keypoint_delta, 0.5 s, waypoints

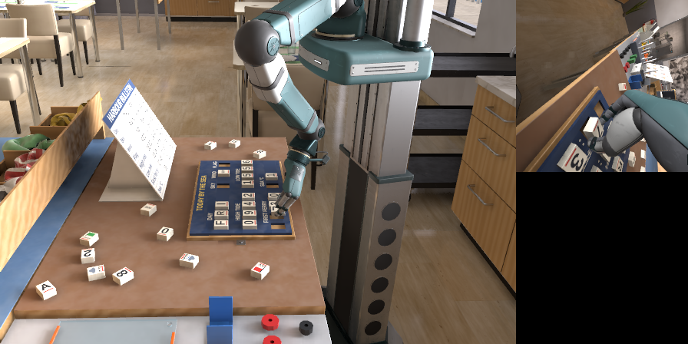R 69 694 1197, -44 88 17, -7 16 -99, 15, tips 15 25 125, 15 66 126, 7 44 68. Base. Camera 1540, 1 44 90, 100 -2 0

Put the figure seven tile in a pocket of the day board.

R506509504486498477490493505t500506499i501493498m500500500 B500500500
